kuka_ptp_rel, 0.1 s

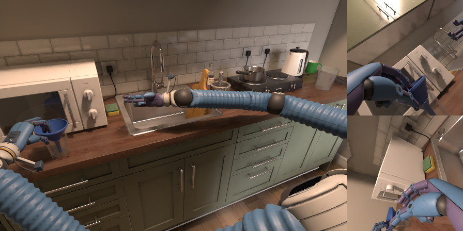R joints 91 -2 -80 80 -147 20 -14, 722 507 363, -17 96 22, 87 25 -42, 36, tips 15 16 145, 24 67 142, 7 67 142, -9 31 70. L joints 36 45 44 87 85 -78 -40, 656 829 298, 73 -27 -63, -60 19 -78, 26, tips 15 -21 145, 23 -62 142, 6 -62 142, -8 -31 67. Torso joints 241. Camera -56 623 711, 80 -33 -49, -38 -92 -1

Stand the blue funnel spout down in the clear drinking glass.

R: GRIP(35.7)
L: GRIP(25.9)
L: SET_ring({ring_x -0.2, ring_y 0.1, ring_z 1.3})
